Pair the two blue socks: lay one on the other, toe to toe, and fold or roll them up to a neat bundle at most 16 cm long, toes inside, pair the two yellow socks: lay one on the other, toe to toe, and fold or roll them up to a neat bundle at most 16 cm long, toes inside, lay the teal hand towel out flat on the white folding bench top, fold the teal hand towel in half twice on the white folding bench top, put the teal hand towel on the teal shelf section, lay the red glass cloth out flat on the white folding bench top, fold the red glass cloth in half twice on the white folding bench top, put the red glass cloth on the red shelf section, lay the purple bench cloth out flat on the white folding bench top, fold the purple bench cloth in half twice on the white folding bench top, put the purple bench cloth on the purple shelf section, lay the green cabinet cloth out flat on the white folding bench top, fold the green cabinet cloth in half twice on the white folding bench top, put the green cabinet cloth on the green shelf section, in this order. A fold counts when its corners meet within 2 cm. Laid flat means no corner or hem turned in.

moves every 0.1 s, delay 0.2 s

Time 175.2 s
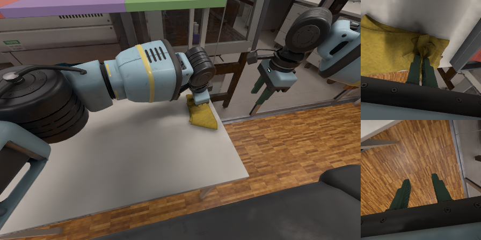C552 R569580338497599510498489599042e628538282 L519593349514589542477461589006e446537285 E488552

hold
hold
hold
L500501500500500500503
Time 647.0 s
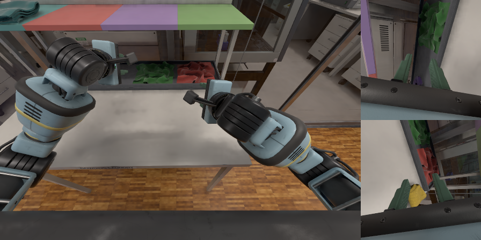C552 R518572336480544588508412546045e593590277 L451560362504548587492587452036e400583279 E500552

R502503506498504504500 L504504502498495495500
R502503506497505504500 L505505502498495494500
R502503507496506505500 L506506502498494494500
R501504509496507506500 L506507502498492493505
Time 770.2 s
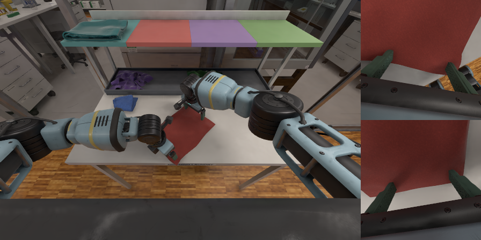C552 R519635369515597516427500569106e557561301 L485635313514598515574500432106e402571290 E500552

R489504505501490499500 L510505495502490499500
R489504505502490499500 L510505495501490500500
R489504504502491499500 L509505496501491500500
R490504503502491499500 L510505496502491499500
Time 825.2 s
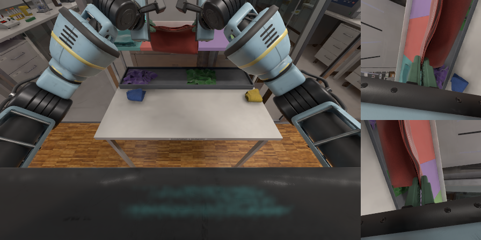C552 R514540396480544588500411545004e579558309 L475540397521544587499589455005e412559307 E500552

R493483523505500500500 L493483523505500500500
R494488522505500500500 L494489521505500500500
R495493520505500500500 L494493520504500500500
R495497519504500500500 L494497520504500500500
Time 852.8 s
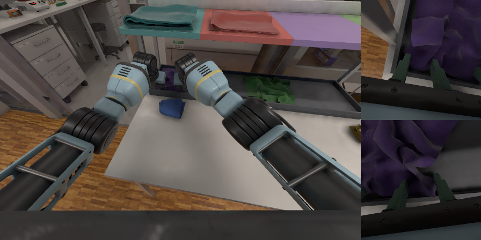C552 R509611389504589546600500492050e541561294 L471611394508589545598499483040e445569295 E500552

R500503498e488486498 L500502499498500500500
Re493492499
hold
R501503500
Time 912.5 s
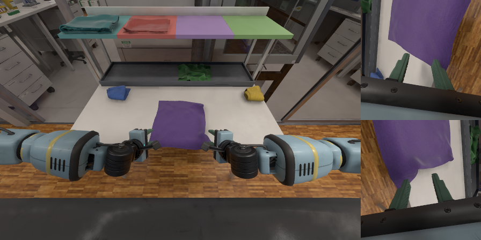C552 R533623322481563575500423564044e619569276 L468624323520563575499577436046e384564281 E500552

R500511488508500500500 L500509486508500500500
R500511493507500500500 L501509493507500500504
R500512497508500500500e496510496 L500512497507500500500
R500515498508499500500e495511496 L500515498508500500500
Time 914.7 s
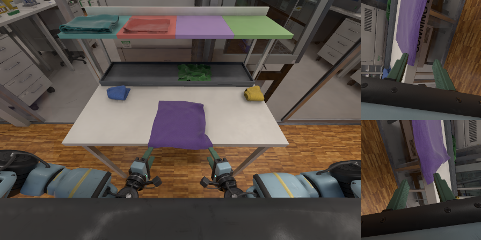C552 R534640312480534592500406534050e614588267 L468640313521534592499594465050e389585274 E500552

hold
R500500503 L500499503
R499499506500500500503 L501499506500500500503
R499499511 L501498510
R498499514500500500494 L501498513500501500495
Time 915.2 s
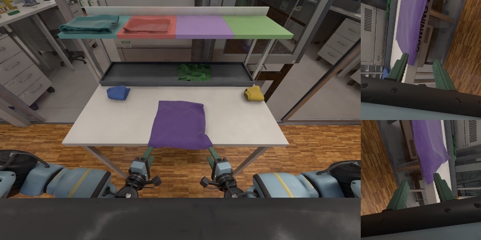C552 R534640312480534592500406534050e614588268 L468640313521534592499594465050e389585274 E500552

R498497516 L500497515e501492506
R498497515500500501494 L500497515501500500494e502493506
R499497512 L501497511e501495504
R499497508500500500493 L500496508500500500494e500496503
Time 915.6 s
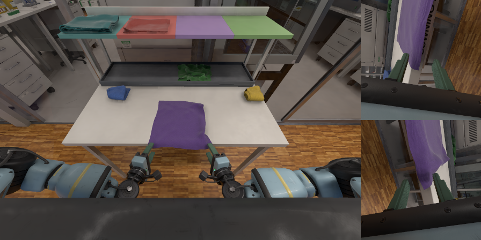C552 R533639318480534592500406534047e614587269 L468639319521534592499594465047e389582276 E500552

R499496504 L500495504
R499495501500500500494 L500495500500500500493
R500494499 L500495499
R500495499500500500493 L500495499500500500493
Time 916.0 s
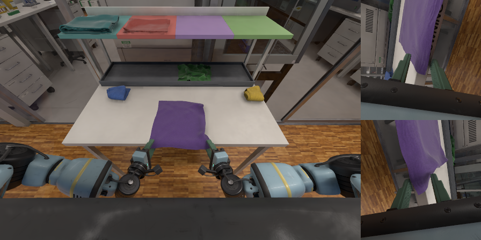C552 R533638322480533592500406534039e613586271 L468637322521534592499594466040e389581277 E500552

R500496499 L500495499
R500497499500500500492 L499497499500500499493
L500498499
R500500498500500500493 L500500498500500500492
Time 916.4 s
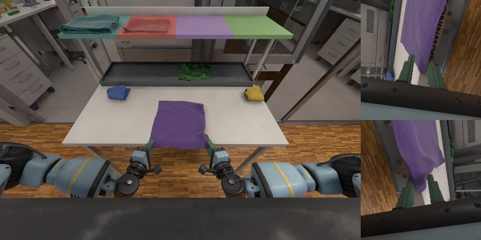C552 R533636321480533592500406534026e614585271 L468635322521534592499594466026e389580277 E500552

R500501498
R500502498500500500495 L500502498500500500496
R500502499
R500502499 L500502499500500500497
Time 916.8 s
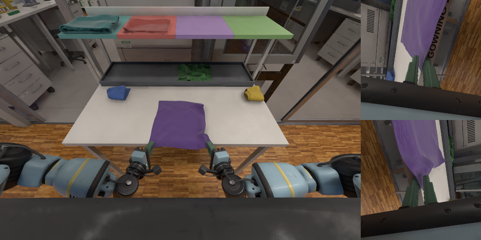C552 R533635321480533592500406534011e614585271 L468635321521533592500594466011e388580277 E500552

L500501499500500500503
hold
L500500500
R500500500500500500495 L500500500500500500495
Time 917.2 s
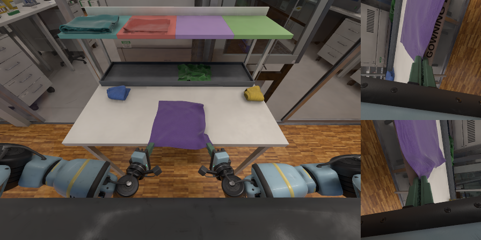C552 R533636320480533592500406534003e614585270 L468636321521533592500594466004e388580276 E500552

R500501500
L500501500
hold
hold
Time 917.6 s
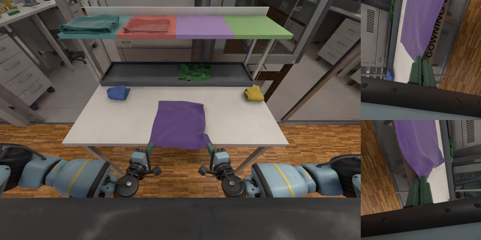C552 R533636321480533592500406533002e614585270 L468636321521533592500594466002e388581277 E500552

hold
hold
R500503499
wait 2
R500500500498500500500 L500498501499500500500
R501497500497500500500e502493504 L500496502498500500500
R501493502496500500500 L499491503497500500500
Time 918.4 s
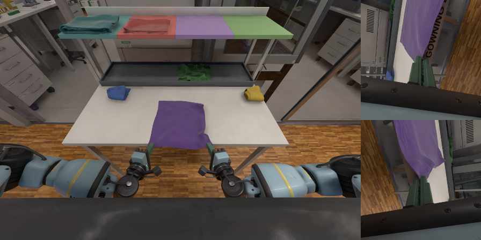C552 R533636321480532593500406533002e614586270 L468636321521533592500594466002e388581276 E500552

R501488505496500500500 L499487504497500500500
R501483506495500501500 L499483506495500501500
R501481507494499500500 L500481507494500501500e495481507
R501478509494500500500 L500478509494500500500e495478507
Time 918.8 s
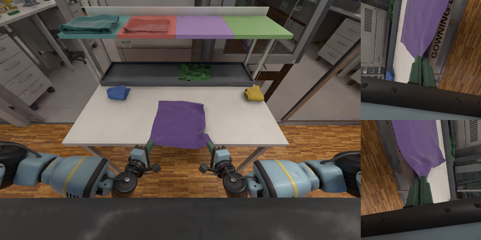C552 R533633321480537591500407538002e615582272 L468632322521537591500593462002e387578277 E500552

R501478509493500500500 L499478510494499500500e495478506
R501476510493500500500 L499476510494499500500
R501475510494500500500 L500475510494500500500
R500473512494500500500 L500473512494500500500
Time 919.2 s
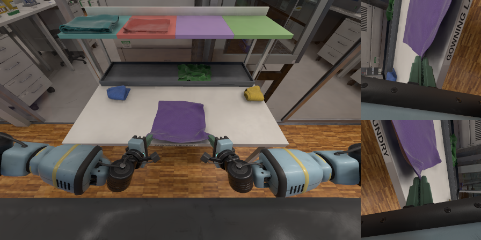C552 R533624325480545587500411546002e618575274 L468623325521545587499589454002e385569280 E500552

R500470515494500500500e503473509 L500469515494500500500
R500465519494500500500e502468510 L500465518494500500500
R501461522494500500500 L500461521493500500500
R501459524493500500500 L500460524493500500500e500463505
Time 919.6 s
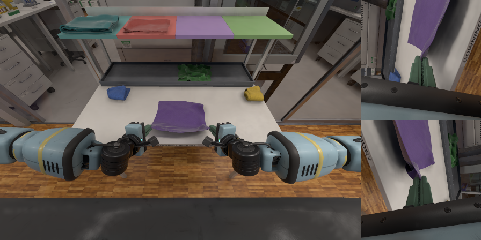C552 R534612330480553582500416554002e620565277 L468611331520552583499585447002e383559281 E500552

R500459526493500500500 L501459527494500500500e502463505
R499461528494500500500 L501460528495500500500
R500462529495500500500 L500462528495500500500
R500465530496500500500 L500465529495500500500
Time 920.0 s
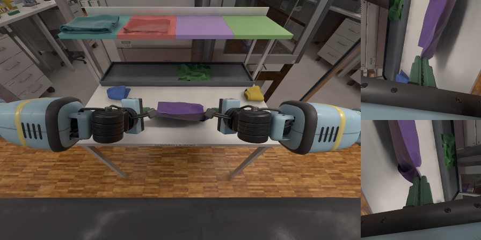C552 R534595340480560577500421562002e620551281 L468594341521560578499579439002e382544283 E500552

R500466532496500500500 L501466531496500500500
R500467535496500500500 L501466534496500500500
R500467537496500500500e486478510 L501467537496500500500e515478507
R500469537497500500500e484480510 L500469538496500500500
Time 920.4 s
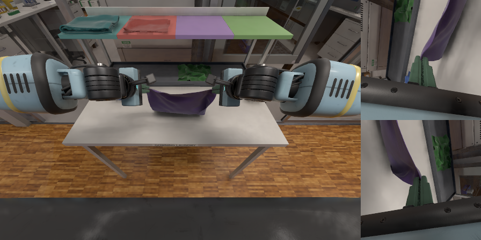C552 R534580354480565573500426567002e617541284 L468579354520565573499575434002e385534285 E500552

R500473536497500500500e482485511 L500473537497500500500
R500479534e482491511 L500478535
R500484533e482494511 L500483533499500500500
R500488532e482496510 L500488531
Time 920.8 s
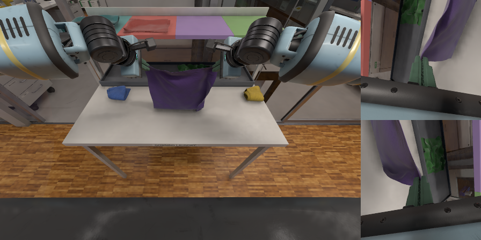C552 R534566369480569569500429571002e609533289 L469565370521569569499571430002e392525289 E500552

R501493530500500500500 L500493530
R501494531 L500494531
R501497531 L500497530
R500496530 L500496530
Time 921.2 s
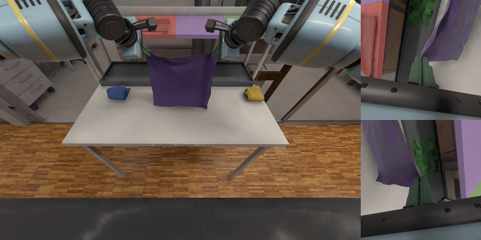C552 R534560383479570569500430571002e602531293 L469559383521570569499570429002e400524293 E500552

R500496527 L499496527
R500497524 L500497524
R500498520 L500497520
R500499514 L500499514
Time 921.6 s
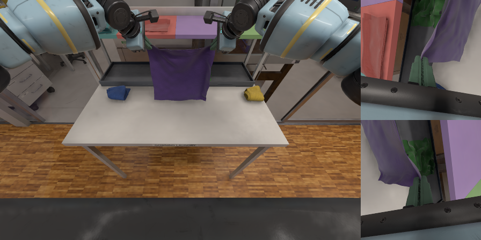C552 R534559396479570568500430571002e592532297 L469558396521570568499570429002e410526297 E500552

R500499509 L500498509
hold
R500499501
L499500500
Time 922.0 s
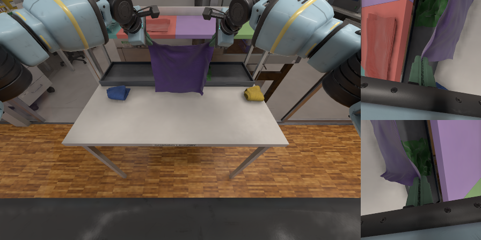C552 R534558403479570569500430571002e585532299 L469557403521570569499570429002e416528300 E500552

hold
hold
hold
hold
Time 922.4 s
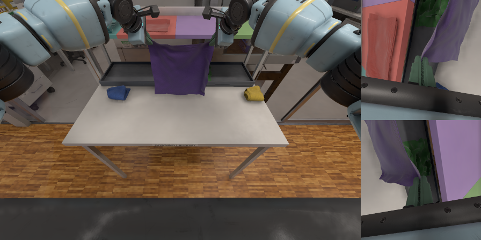C552 R534558403479570569500430571002e585532300 L469557403521570569499570429002e417528300 E500552

hold
hold
hold
hold
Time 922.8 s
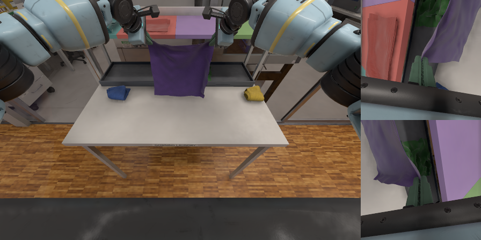C552 R534558403479570569500430571002e585532300 L469557403521570569499570429002e417528300 E500552

hold
hold
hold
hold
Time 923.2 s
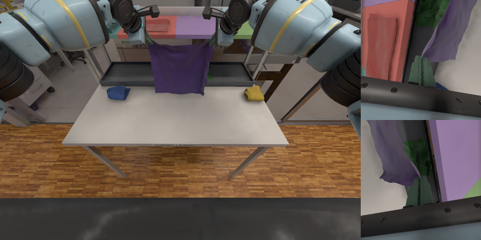C552 R534558403479570569500430571002e585532300 L469557403521570569499570429002e417528300 E500552

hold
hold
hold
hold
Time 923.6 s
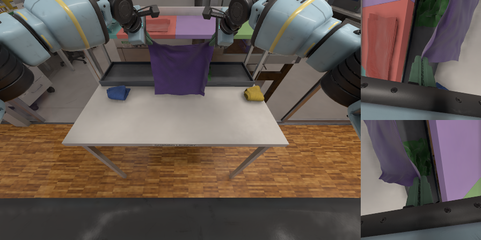C552 R534558403479570569500430571002e585532300 L469557403521570569499570429002e417528300 E500552

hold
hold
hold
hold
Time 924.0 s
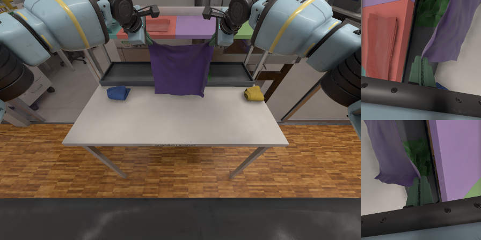C552 R534558403479570569500430571002e585532300 L469557403521570569499570429002e417528300 E500552

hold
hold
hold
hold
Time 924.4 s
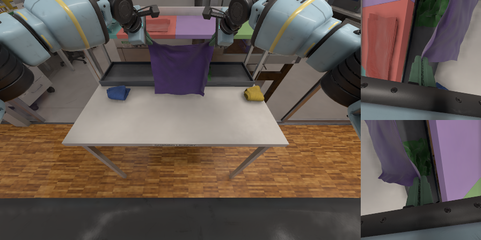C552 R534558403479570569500430571002e585532300 L469557403521570569499570429002e417528300 E500552

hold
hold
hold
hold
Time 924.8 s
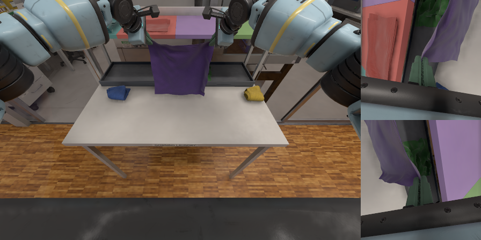C552 R534558403479570569500430571002e585532300 L469557403521570569499570429002e417528300 E500552

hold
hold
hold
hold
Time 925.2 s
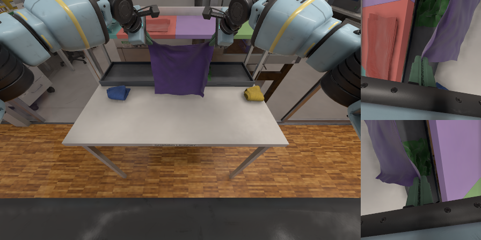C552 R534558403479570569500430571002e585532300 L469557403521570569499570429002e417528300 E500552

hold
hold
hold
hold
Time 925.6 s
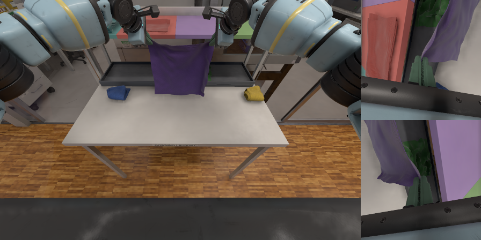C552 R534558403479570569500430571002e585532300 L469557403521570569499570429002e417528300 E500552

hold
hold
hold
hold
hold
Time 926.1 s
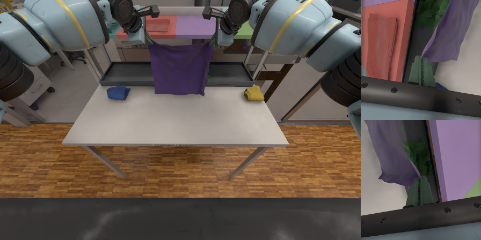C552 R534558403479570569500430571002e585532300 L469557403521570569499570429002e417528300 E500552

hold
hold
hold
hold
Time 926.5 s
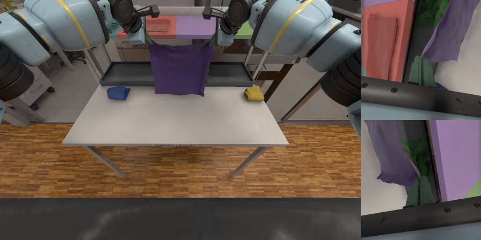C552 R534558403479570569500430571002e585532300 L469557403521570569499570429002e417528300 E500552

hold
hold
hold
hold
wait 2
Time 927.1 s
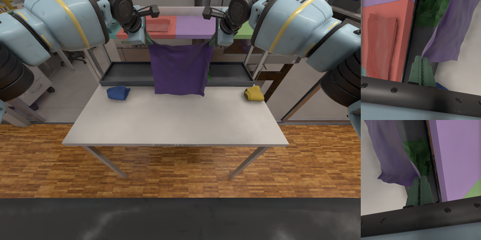C552 R534558403479570569500430571002e585532300 L469557403521570569499570429002e417528300 E500552

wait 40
R500497493499500500500 L500498493e494494498
R500494485 L500495485499500500500e487490494
R500490475498501500500 L500491474498500500500
R499489467 L500491466497500500500
R499491462497500500500e526489488 L499493462497500500500
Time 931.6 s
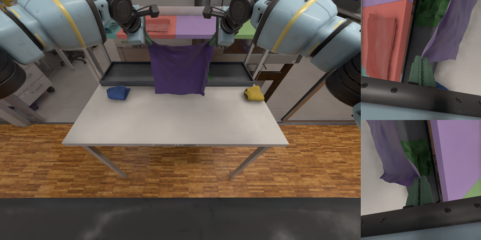C552 R534557400479570568500430572002e588531299 L469556400521570569499570429002e414526298 E500552

R500491460496500500500e525488487 L499493461497500500500
R500494459496500500500e522491488 L499496460496500500500e478489488
R500497460496500500500e520494488 L500498460495500500500e481490488
R500498459495500500500e519495488 L500498459495500500500e482492487
